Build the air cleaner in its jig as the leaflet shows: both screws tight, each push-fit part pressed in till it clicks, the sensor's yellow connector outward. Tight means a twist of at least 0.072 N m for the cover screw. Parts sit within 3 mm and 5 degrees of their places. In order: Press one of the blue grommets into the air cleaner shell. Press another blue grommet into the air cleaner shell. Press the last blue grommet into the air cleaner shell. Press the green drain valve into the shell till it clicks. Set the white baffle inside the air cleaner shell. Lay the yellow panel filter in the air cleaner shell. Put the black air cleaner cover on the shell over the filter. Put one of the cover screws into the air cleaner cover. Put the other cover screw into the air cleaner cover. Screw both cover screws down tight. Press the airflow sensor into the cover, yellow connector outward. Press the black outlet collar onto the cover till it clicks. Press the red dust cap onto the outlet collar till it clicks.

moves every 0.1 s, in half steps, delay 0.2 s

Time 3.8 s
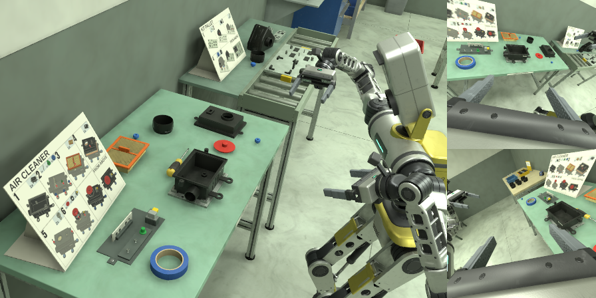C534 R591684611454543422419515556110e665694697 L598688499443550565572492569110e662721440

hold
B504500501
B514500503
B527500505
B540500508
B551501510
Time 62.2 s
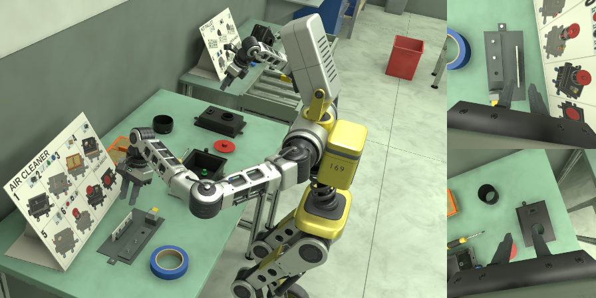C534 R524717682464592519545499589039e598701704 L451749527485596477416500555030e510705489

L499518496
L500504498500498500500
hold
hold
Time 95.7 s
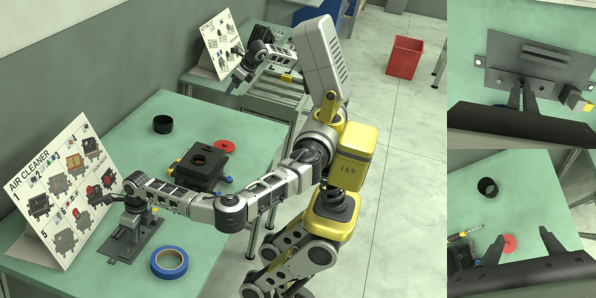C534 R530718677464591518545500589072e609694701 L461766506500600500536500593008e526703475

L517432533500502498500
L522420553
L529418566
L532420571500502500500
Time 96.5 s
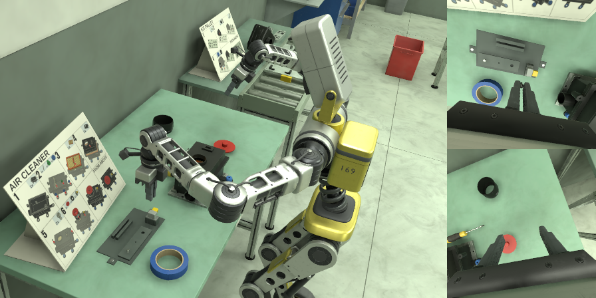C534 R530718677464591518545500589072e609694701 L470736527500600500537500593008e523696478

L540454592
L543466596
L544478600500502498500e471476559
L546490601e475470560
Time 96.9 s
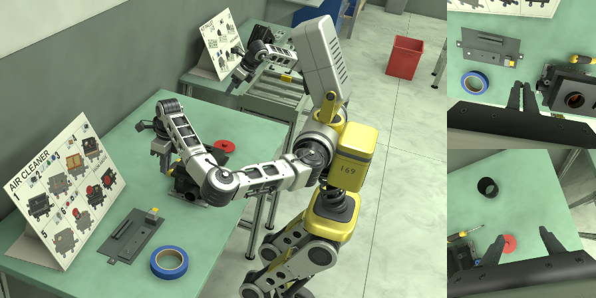C534 R530718677464591518545500589072e608694701 L479725546500600500539500592008e517691486

L546496601502502500500e477476561
L544498602
L544500602500502500500
L546502601500502500500
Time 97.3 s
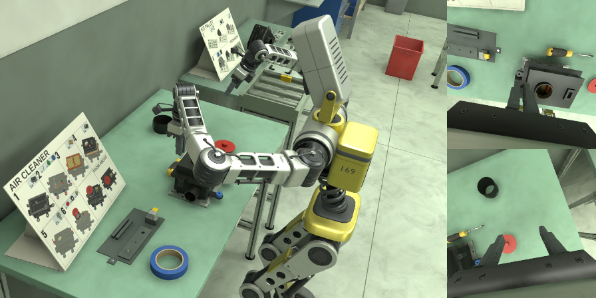C534 R530718677464591518545500589072e608694701 L489722568500600500540500591008e512685500

L546504601
L546508601502502500500
L544516600
L540532594500502500500
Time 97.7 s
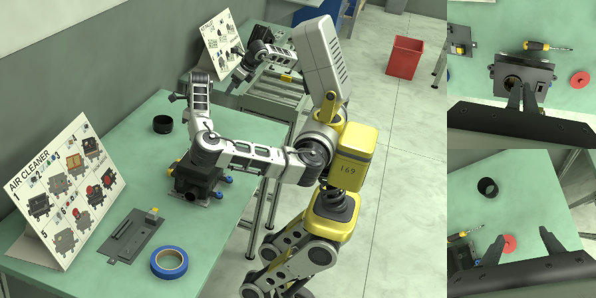C534 R530718677464591518545500589072e608694701 L499723590500600500541500591008e508683518

L539548586500504502500
L531564565
L518572543502502500500
L508558521
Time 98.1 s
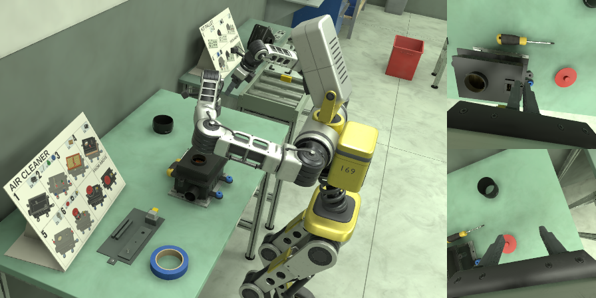C534 R530718677464591518545500589072e608694701 L508731610500600499544501590008e508685537

L503538506
L500518500
hold
hold
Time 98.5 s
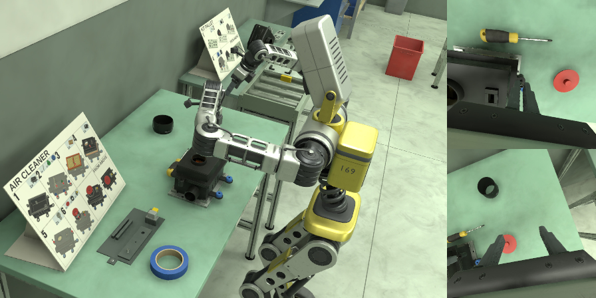C534 R530718677464591518545500589072e608694701 L510742614500600500544500590008e508691542

hold
L502508500
L504514499500500502500
L502514500
L500510500
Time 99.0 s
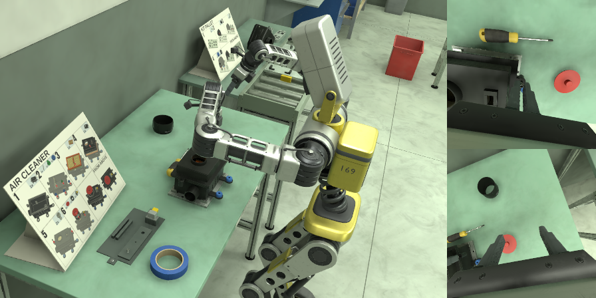C534 R530718677464591518545500589072e609694701 L510744614500600500544500590008e508692541

L500506500
hold
L500500500
hold
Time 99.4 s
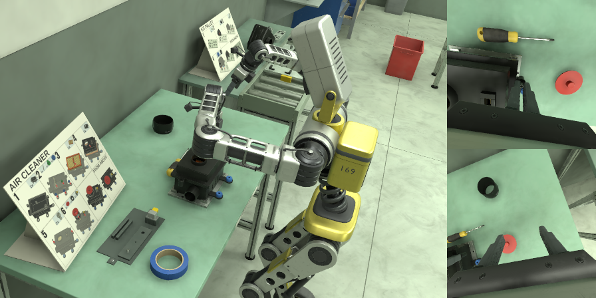C534 R530718677464591518545500589072e609694701 L510745614499600500544500590008e508693541

hold
L500502500
L500506500
L500506500
L500506500
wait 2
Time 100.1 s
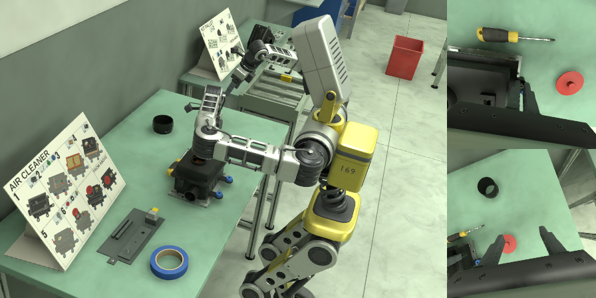C534 R530718677464591518545500589072e609694701 L510746613499600500544500590008e508693541

L500502500500500500510
L500502500500500500506
hold
hold
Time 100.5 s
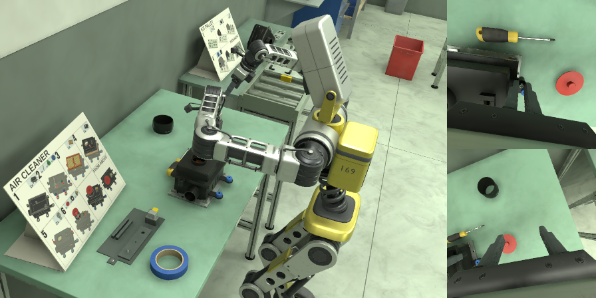C534 R530718677464591518545500589072e609694701 L510747613499600500544500590018e508693541

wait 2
R498500498500496500500 L500486500
R497500494500490498496 L500472498
R497500486499480496500 L497450493
R496502480497472494496 L492436481500496500500
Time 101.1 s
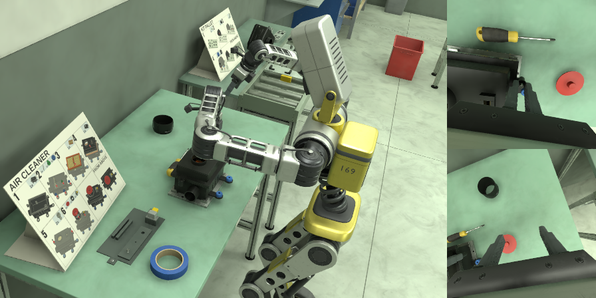C534 R530718677464591518544500590072e608694701 L510746613500600500544500590014e508693541

R494502477497466494500 L479442453500488500500
R493500475499464494496 L465458425500480500500
R493500475498462492500 L458474408500478498500
R495500474498462492496 L457484402498478498500
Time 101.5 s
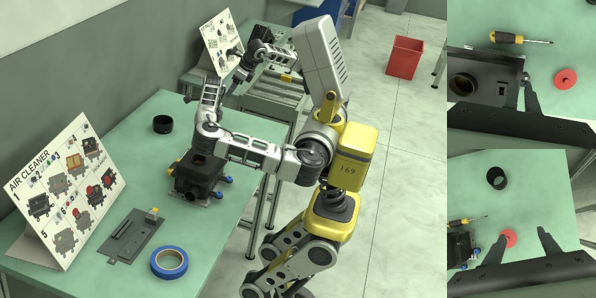C534 R529719674464593509526500597064e607694701 L508734608499600501540500592014e508688536

R495502476500464492500 L459492402498478500500
R495502476500464492496 L457496402500478500500
R495502476500462492500 L457500402500478500500e516498415
R495502476501462494496 L457502402498478500500
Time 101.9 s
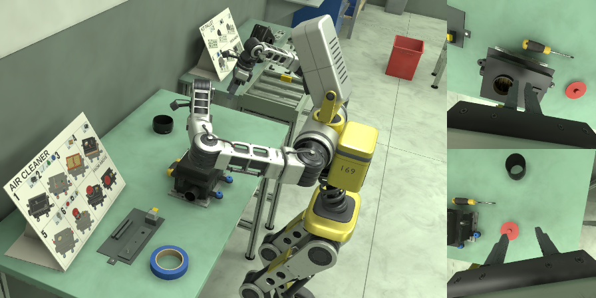C534 R528719668469595499498500600056e604694700 L499730588499600500524500597014e507687517

R495502476501462494500 L457500402498478500500
R496500478503464493496 L457500402500478498500
R496500478503464493500 L457500404500478500500
R496502478503462493496 L457500404500478500500
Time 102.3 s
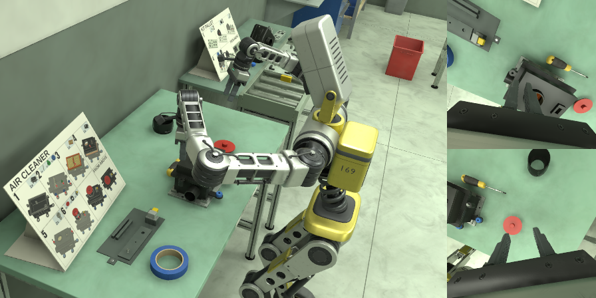C534 R527719663475597492470500595048e599694699 L489730567499600500508500600014e512687499

R496502478505462493500 L457504402500478500500
R496502478505464493497 L455508403498478500503
R496500478505464495500 L455514405498478500500
R496500480505462495496e477488488 L458520406500476500500
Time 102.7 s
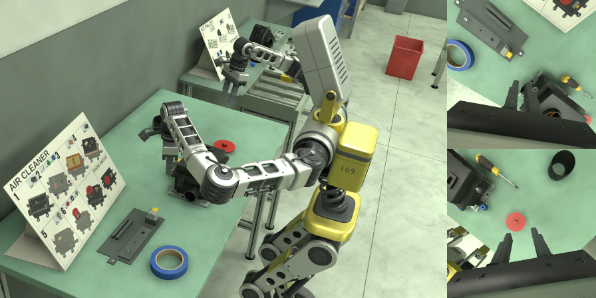C534 R526719658483598489444500583040e593694697 L480730546500600501491499600014e518690486

R496500478505462495500e479476488 L460528406500476500500
R494500479505464495496e477476486 L460534406500478500505
R494500481507464495500e479478486 L458540410498478500500
R496502480507462497496e483474487 L461544414498478500503
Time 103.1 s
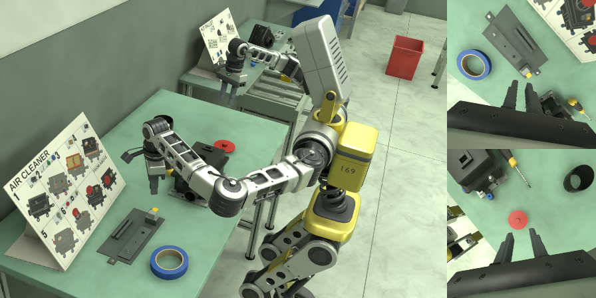C534 R525719654490599489426500567033e588691694 L471734527500600500475500597017e523692478

R494502481507462497500 L461548416500478502500
R494500481506464497496 L465552421500478502500
R494500481506464499500e483480485 L472562440500478500500
R495500483508464498497e487474486 L482564461498480500500
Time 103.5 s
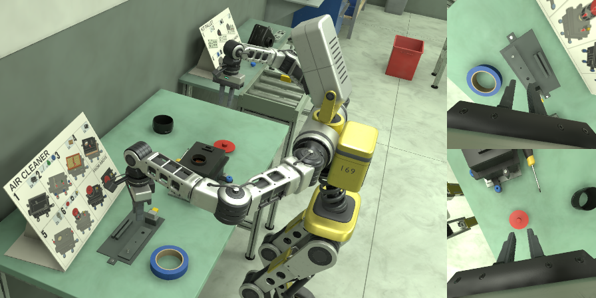C534 R524720649497600492408500540025e583687691 L461744506500600500458500591025e526695474

R495500483508466498500 L492552481498486500500
R495502485506470499500 L497536494
R496502489504478499500 L498518500500498502500
R497500494502486502500
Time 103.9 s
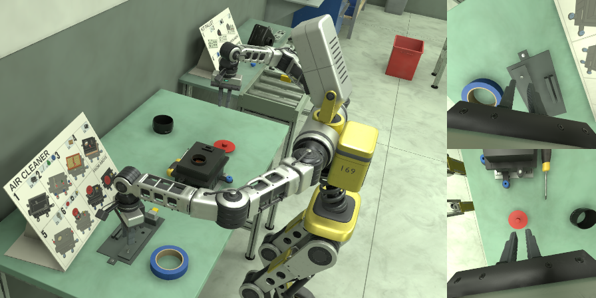C534 R523720645500600497401500514018e579683688 L457757496500600500445500584025e526698475

R499500496
R500500498500498500500
R500500500
hold
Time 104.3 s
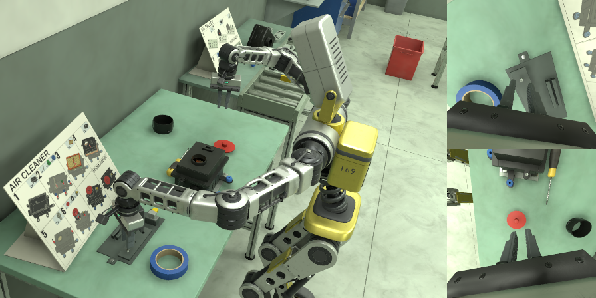C534 R522720644499600500400499502018e578683686 L457759496500600500445500583025e526699475

hold
hold
L500508502
L502516502500498498500
L502526500
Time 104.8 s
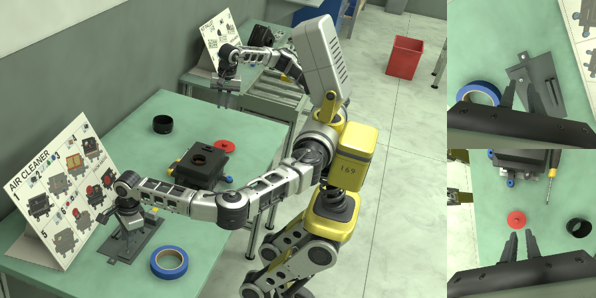C534 R522720644500600500400500502018e578683686 L457759496499600500445500583025e526699475

L500532500
L500528500
L500520500
L502510500
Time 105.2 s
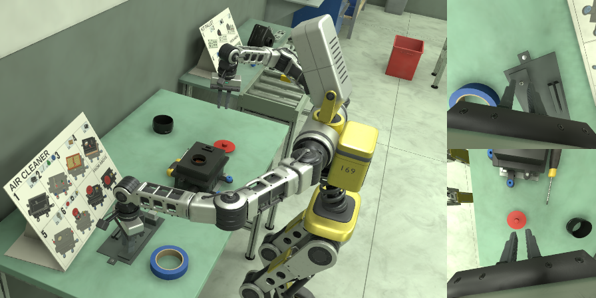C534 R522720644500600500400500502018e578683686 L457765496500600500444500583025e525700475

hold
hold
L500500500500500500475
hold
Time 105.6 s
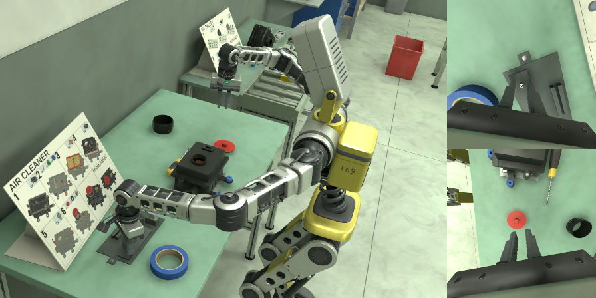C534 R522720644500600500400500502018e578683686 L457767496500600500444500583025e525701475

hold
hold
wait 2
R497502494500492500500 L500488500
R496506489500482500500 L500476502
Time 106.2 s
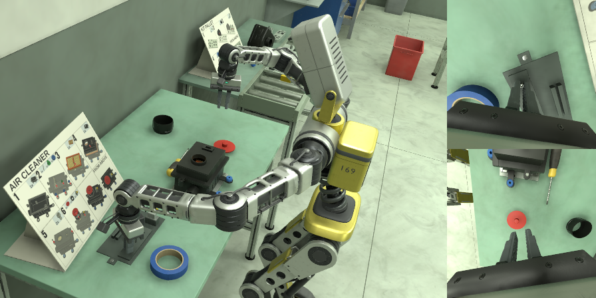C534 R522720644500600500400500502018e578683686 L457767496500600500444500583007e525701475

R492510479500466500500 L507462517500494500500
R490514469500452500500 L517454537500488500500
R487518462500442500500 L530456559500480500500
R484520460500436500500 L537464578500474500500e500484498
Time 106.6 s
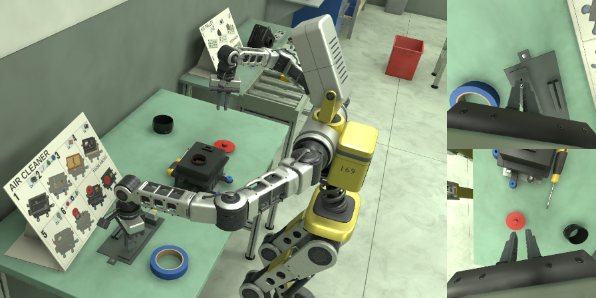C534 R521721641500600500401500488018e576684685 L458762498500600500443500582007e526700475

R484522458500432500500 L541468586500472500500
R483522456500430502500 L543470587500470498500
R483522456500432502500 L543470587502470498500
R483520456500432500497 L543468587502470500500
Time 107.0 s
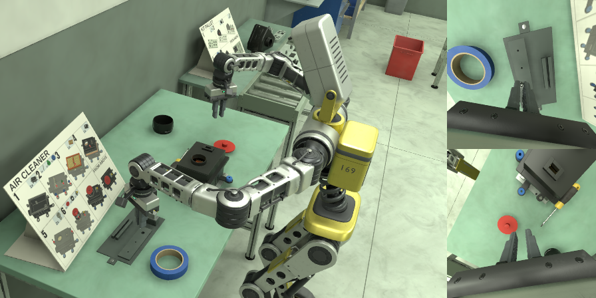C534 R518725633500600500417500444018e570686680 L466753513499600500429500571007e526697474

R484520458500432500500 L543468585500470500500
R484520458500432500500 L543470587500472498500
R486524460498432500500 L541470588502472498500e474484535
R487524462498432500500 L541470588502470500500e473480540
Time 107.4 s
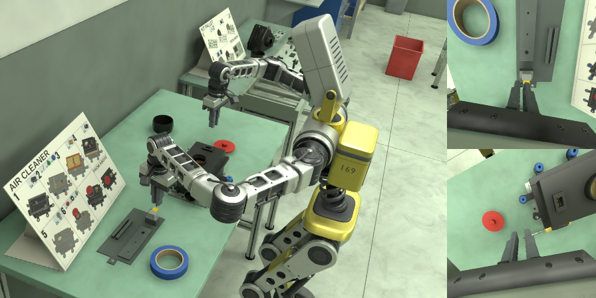C534 R514730623500600500456500410015e564688674 L475746532500600500415500553007e523696478

R488528470500432502500 L543468587500470500500
R490534478500432502500 L541472584500470500500
R495538487500436500500 L534492573500470500500
R497534493500446500500 L527514556502472500500
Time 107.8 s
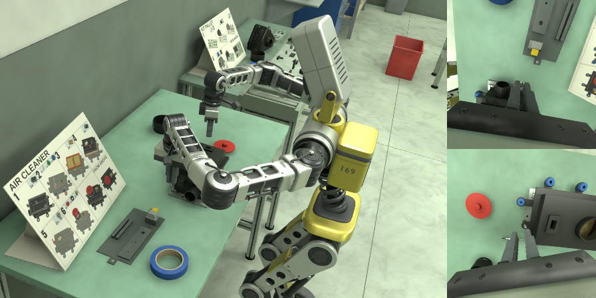C534 R511735615500600500505500400015e559692668 L484740551500600500406500533007e517692487

R499526496500460500500 L516524532502480500500
R500516500500476500500 L506524509500488500500
R500508500500490500500 L500516500
hold
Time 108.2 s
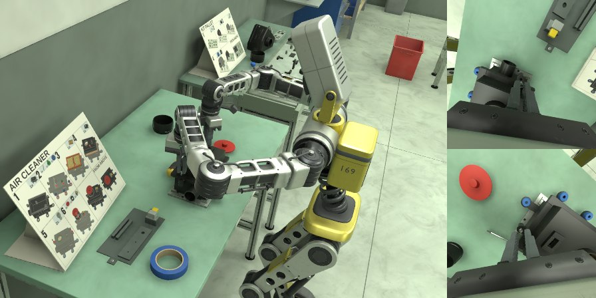C534 R510742613500600500544500410015e558696666 L490741563500600500401500514007e513692495

hold
hold
L502506498
L501512496502500498500
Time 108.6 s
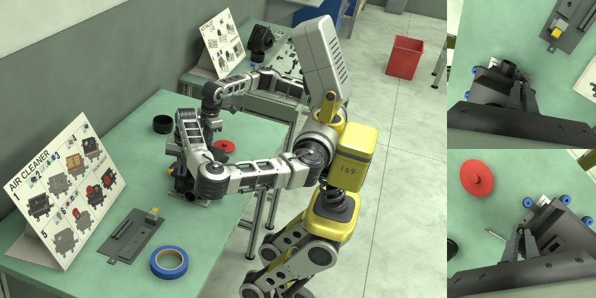C534 R510744613500600500549500413015e558696666 L491743563500600500401500512007e513693495

L502514498
L500510500
hold
L500508500
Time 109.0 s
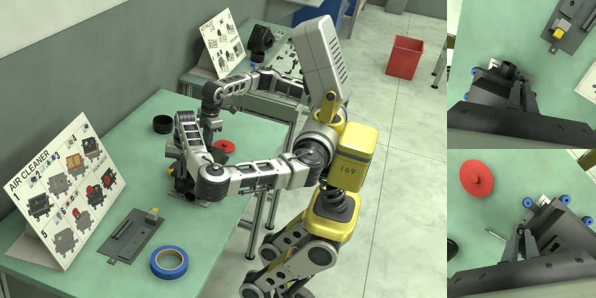C534 R510743613500600500548500412015e558696666 L491745562501600501401501512007e513694494

hold
hold
L500502502
L500498500
L500494500
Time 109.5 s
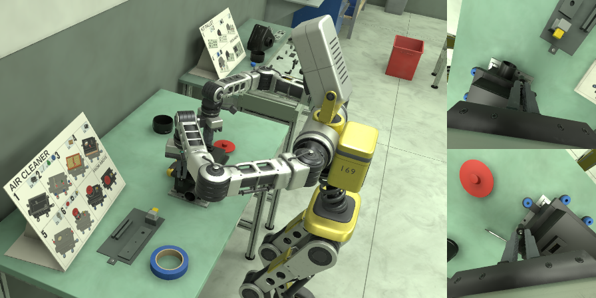C534 R510743613500600500548500412015e558696666 L491745562501600501401501512007e513694494

L500490500
hold
hold
L500498500
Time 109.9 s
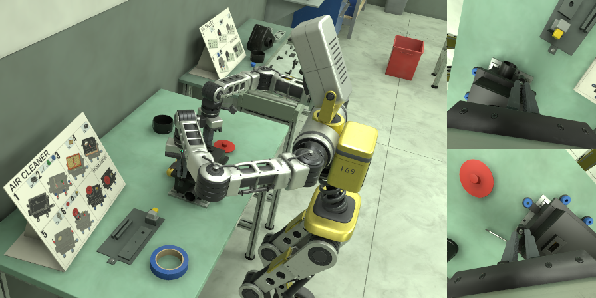C534 R510743613500600500548500412015e558696666 L491744562501600501401501512007e513693494

hold
L500500500
hold
hold
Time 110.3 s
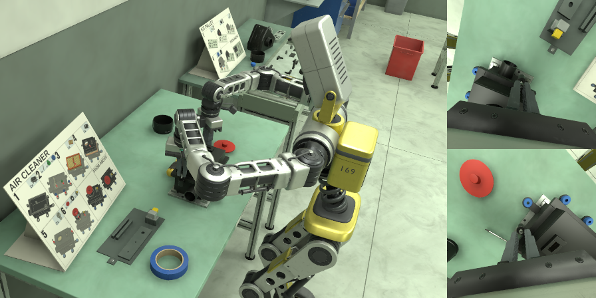C534 R510743613500600500548500412015e558696666 L491743563501600501401501512007e513693494

L500502500
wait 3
L500504502498500502500
L498508502
L498510502
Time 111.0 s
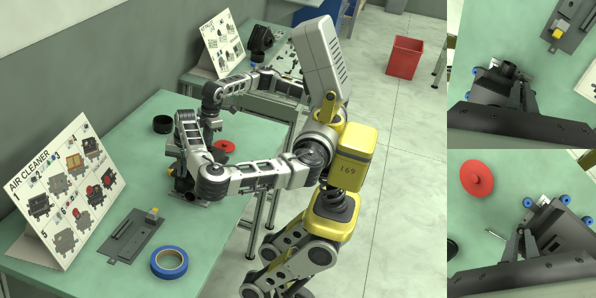C534 R510743613500600500548500412015e558696666 L491743563501600501401501512007e513693494

L500510500
L500506500
hold
hold
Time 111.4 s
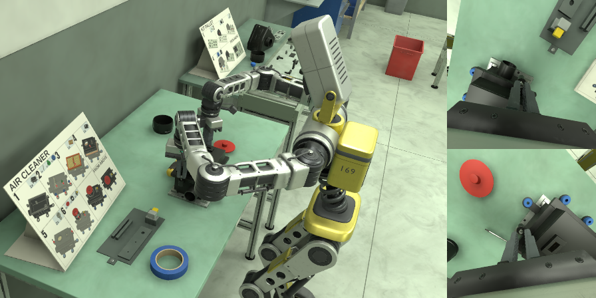C534 R510743613500600500548500412015e558696666 L491745563500600500401500512007e513694495

hold
hold
hold
L500498500
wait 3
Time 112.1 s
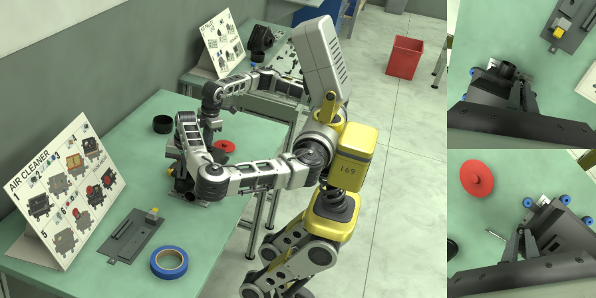C534 R510743613500600500548500412015e558696666 L491745563500600500401500512007e513694494

R500510500 L500502500
R502518502 L500504500
R502520502 L500506500
R500516500 L500506500
R498510500
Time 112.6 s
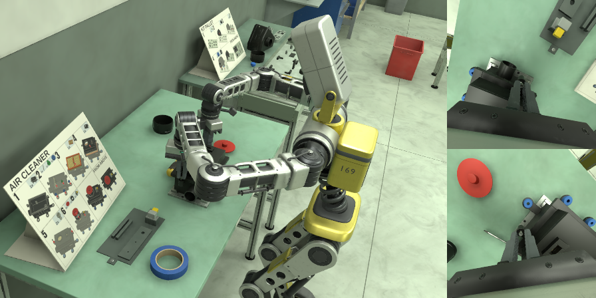C534 R510746613500600500548500412015e558697667 L491746563500600500401500512007e513694494

hold
hold
L500504500
L498502502
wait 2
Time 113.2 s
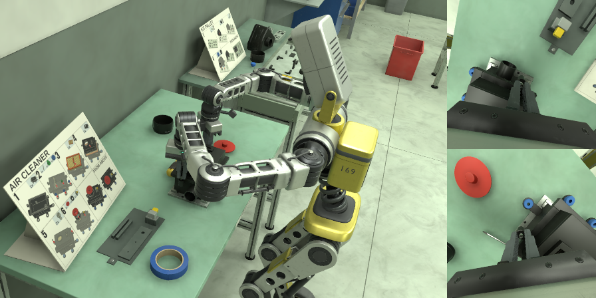C534 R510748613500600500548500412015e559698667 L491746563500600500401500512007e513694494

hold
L500502498
L501502496
hold
hold
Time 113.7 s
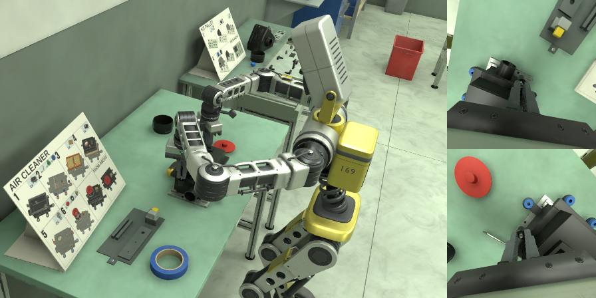C534 R510748613500600500548500412015e559698667 L490746563500600500401500512007e513694495

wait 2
L502502500
L502502502
hold
L502500502
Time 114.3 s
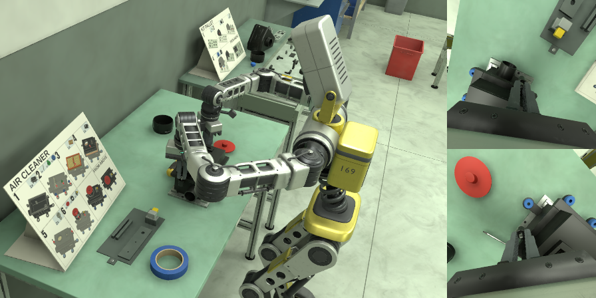C534 R510748613500600500548500412015e559698667 L491746563500600500401500512007e513694494

hold
hold
L500502500
hold
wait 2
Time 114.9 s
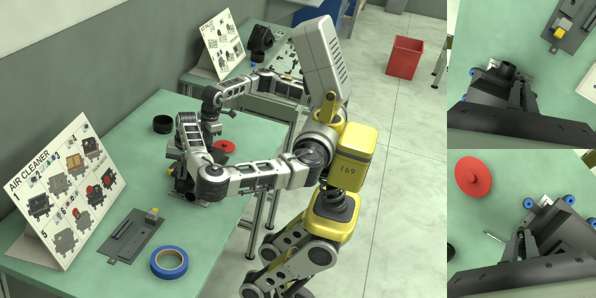C534 R510748613500600500548500412015e559698667 L491746563500600500401500512007e513694494

R500500500500498500485
hold
hold
hold
R500500500500524500500 L500502502500526500500
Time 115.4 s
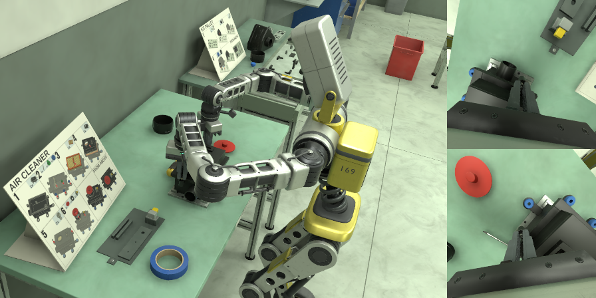C534 R510748613500600500549500413008e559698667 L491746563500600500401500512007e513694494

R500500500500568500500 L500502502500568500500
R500500500500598500500 L500500502500598500500e500498500
R500500500500606500500 L500500502500608500500
R500500500500608500500 L500502502500610500500
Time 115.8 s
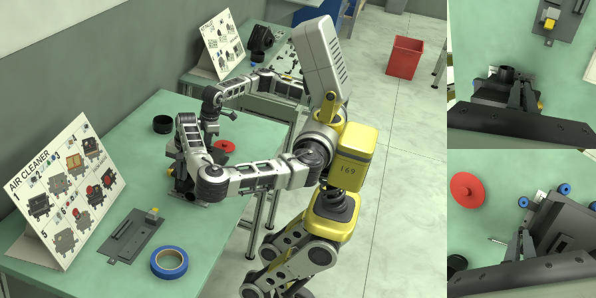C534 R510748614500600500518500402008e559698667 L491747563500600500410500544007e513695494

R500500498500608500500 L500502502500610500500
R500500498500608500500 L500502502500610500500
R500500498500608500500 L500502502500610500500e502496498
R500500498500608500500e500496500 L500502502500610500500
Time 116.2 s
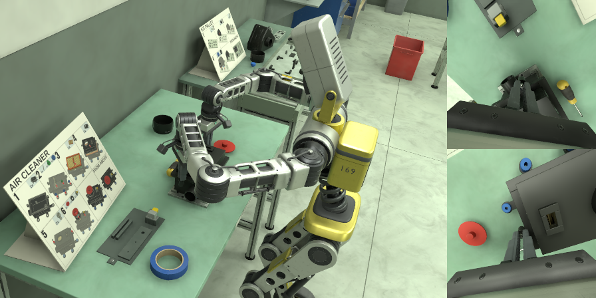C534 R510748614500600500441500419008e559698667 L491747563500600500470500595007e513695494

R500500498500608500500 L500500502500610498500
R500500498500608500500 L501500504500610498500
R500500498500608500500 L501500504500610500500
R500500498500608500500 L501500504502610500500
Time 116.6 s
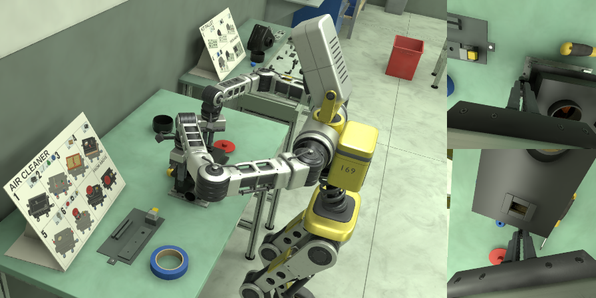C534 R510748614500600500401500487008e559698667 L491747562500600499549501587007e513694494

R500500498500608500500 L501500504502610500500
R500500498500608500500 L501500504502610500500
R500500498500608500500 L503500504500610498500
R500500498500610500500 L503500504500610498500
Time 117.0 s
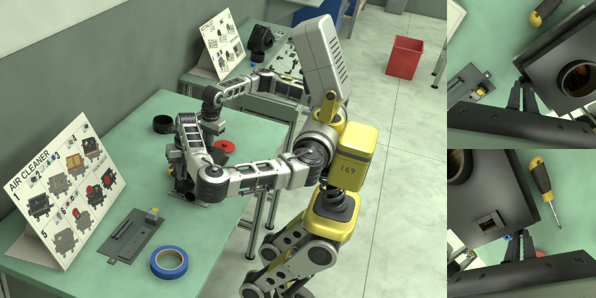C534 R510748614500600500422500562008e559698667 L491747562499600499597501524007e513695494

R500500498500610500500 L503500504502610498500
R500500498500608500500 L503500504502610498500e502498498
R500500498500608500500 L503500504500610498500
R500500500500608500500 L503500504500610500500
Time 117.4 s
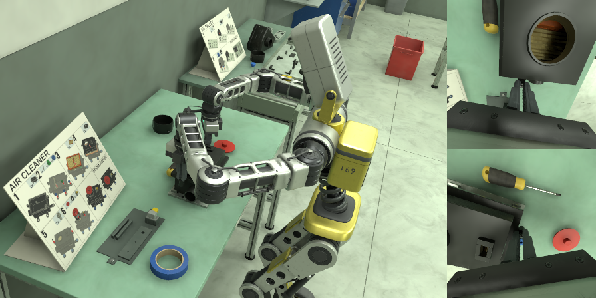C534 R510748614500600500492500600008e559699667 L491747562499600500584500446007e513696494

R500500500500608500500 L503500504502610498500
R500500500500608500500 L503500504500610498500
R500500500502608498500 L503500504500610500500e500496502
R500500500502610498500 L505500503500610500500
